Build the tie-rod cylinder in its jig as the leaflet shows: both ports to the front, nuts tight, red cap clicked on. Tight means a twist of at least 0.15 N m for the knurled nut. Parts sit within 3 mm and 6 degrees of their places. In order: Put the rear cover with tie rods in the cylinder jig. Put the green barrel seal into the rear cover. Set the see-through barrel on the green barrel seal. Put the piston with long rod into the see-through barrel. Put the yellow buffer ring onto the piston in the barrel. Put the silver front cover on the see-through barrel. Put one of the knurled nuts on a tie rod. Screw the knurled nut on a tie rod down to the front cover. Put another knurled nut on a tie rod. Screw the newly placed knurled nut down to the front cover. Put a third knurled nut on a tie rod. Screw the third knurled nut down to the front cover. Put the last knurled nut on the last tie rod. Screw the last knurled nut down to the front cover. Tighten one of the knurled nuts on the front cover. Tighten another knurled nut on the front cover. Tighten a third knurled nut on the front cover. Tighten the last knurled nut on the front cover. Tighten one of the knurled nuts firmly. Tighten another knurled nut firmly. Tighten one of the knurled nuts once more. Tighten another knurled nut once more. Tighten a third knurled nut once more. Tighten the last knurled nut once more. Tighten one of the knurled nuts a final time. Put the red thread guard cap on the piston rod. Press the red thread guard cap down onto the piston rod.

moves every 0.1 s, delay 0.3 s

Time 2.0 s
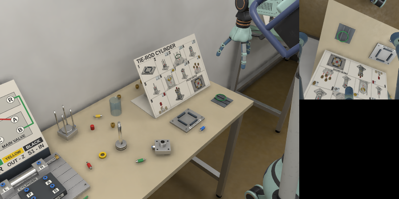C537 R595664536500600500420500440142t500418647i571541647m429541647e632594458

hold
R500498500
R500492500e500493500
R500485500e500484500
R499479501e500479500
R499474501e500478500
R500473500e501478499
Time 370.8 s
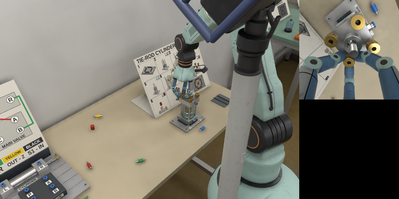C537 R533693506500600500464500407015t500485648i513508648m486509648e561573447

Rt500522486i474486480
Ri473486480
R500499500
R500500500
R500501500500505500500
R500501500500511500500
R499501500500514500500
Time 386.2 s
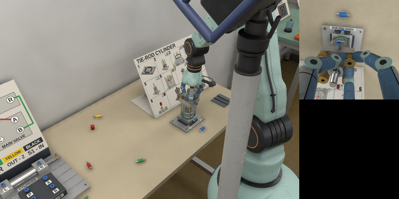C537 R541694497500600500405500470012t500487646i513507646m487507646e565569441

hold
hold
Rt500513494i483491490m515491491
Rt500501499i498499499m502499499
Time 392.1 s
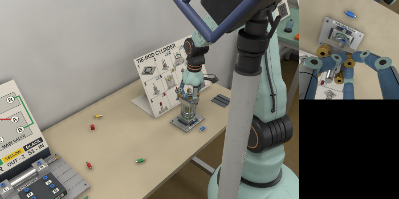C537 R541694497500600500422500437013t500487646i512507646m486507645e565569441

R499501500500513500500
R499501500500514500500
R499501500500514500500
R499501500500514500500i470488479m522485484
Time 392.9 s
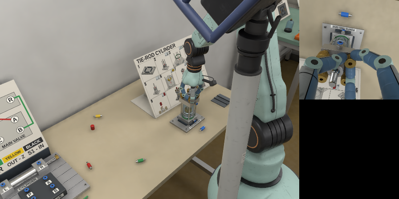C537 R541694497500600500407500463012t500488646i514503646m488510645e565569442

R499501500500502500500i468492479m520482484
hold
Rt501521487i467493479m519482485
hold
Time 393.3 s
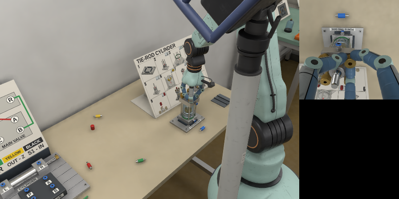C537 R541694497500600500404500474012t500488646i514503646m488510645e565569442

Rt501517490i473492483m517487488
Rt500507497i489497495m507494496
Rt500499500i501500500m500501500
Rt500497500i503501500m498502500
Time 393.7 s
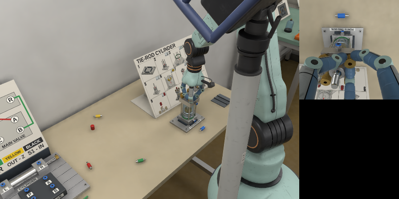C537 R542694497500600500403500474012t500488646i514504646m487509645e565569441

Rt500496500i504502500m496503500
R499501500t500492500i505506500m492504501
Ri504507500m490504502
Ri502505500m488505502
R499501501500498500500m489504502
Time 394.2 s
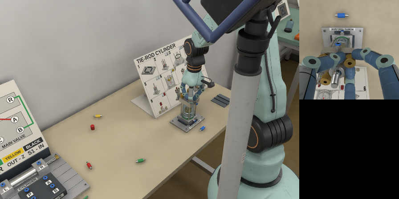C537 R541694497500600500403500474020t500482646i518506646m486510644e565569441

R500500501500489500500i499501500m489504502
R500499500499479500500
R500499500499474499500m493503502
R499499501500473499500t500504500i497498500m499501501
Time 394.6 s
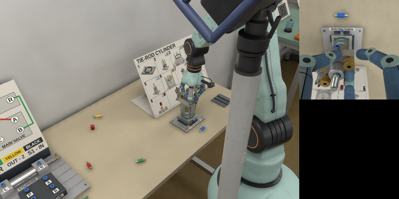C537 R541694497500600501404500471031t500477646i520511646m478512646e565569441

R499500501500483500500t500511500i490495500m509496501
R500500500500494500500t500511500i490495500
Rt500505500i496498500m512494499
Rt500503499i496497498m507496498
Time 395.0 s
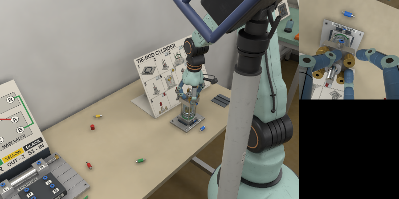C537 R541693497500600500421500439031t500479646i518510646m474514647e565569441

Rt500512494i485491491m513493492
Rt500520488i476485482m520488485
R500501500t500517490i479487486m516491489
R500501500t500516491i480488487
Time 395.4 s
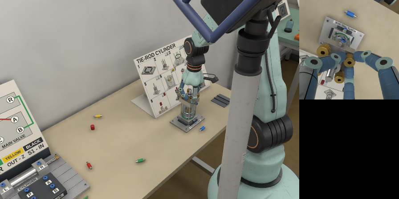C537 R541693497500600500422500437016t500485647i514508647m485508647e565569441

R499501500500503500500m515491491
R499502500500507500500
R499502500500509500500t500517491i479487486m516490490
R499501500500509500500t500519489i476486483m518488488
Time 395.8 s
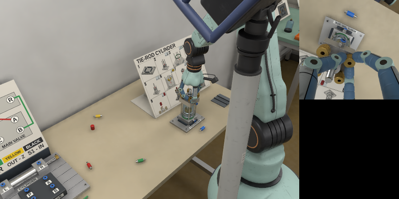C537 R541694497500600500422500437013t500487646i512508646m487508645e565569441

R500501500500510500500t500521487i474485480m520487485
R500501500500510500500t500522486i472484479m521486484
R499501500500509500500m521486485
R499501500500509500500
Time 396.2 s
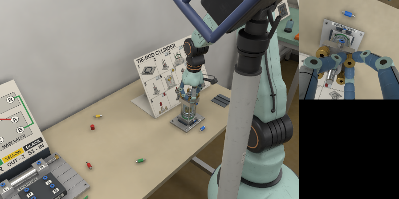C537 R541694497500600500415500448013t500487646i513507646m487508645e565569441

R499501500500509501500
R499501500500509501500
R500501500500510500500
R499501500500510500500
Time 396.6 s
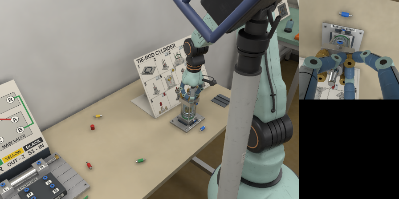C537 R541694497500600500408500460012t500487646i513507646m487508644e565569441

R499501500500506500500
R500501500500503500500
Rm520485486
hold
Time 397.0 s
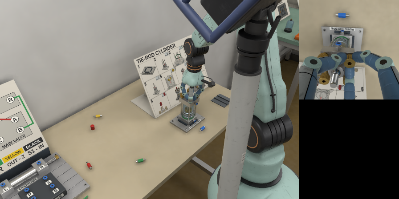C537 R541694497500600500404500472012t500487646i513507646m487508644e565569441

hold
Rt500513493i483491490m512491493
Rt500501499i498499499m501499499
Rt500498500i502501500m499501500
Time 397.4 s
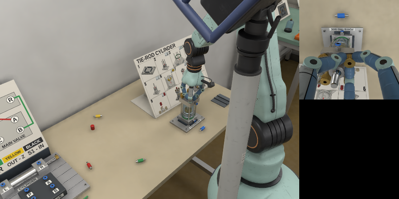C537 R541694497500600500404500474012t500487645i513507646m487508645e565569441

Rt500496500i503502500m497502500
Rt500494500i505503500m495503500
Rt500493500i505503500m492504501
Rm491504502
Rt500498501m490505503
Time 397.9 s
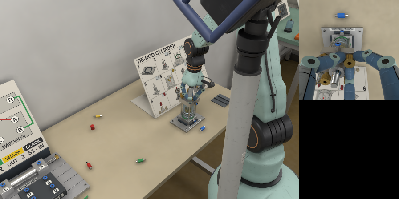C537 R541694497500600500403500474022t500481646i517509646m485510644e565569441

R499500501500495500500m490504503
R499499501500484500500m490504503
R499499501500475500500m491504503
R499499501500472499500
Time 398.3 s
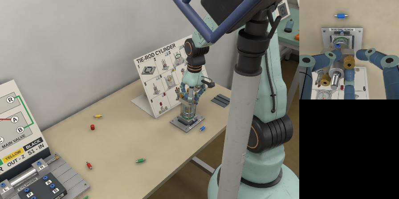C537 R541694497500600500404500471030t500477647i520511646m480512645e565569441

R499500501500477499500t500511500i491495500m507497501
R499501501500487500500t500512500i490495501m512494500
Rt500506499i490495500m514493498
Rt500504498i496498498m507496497
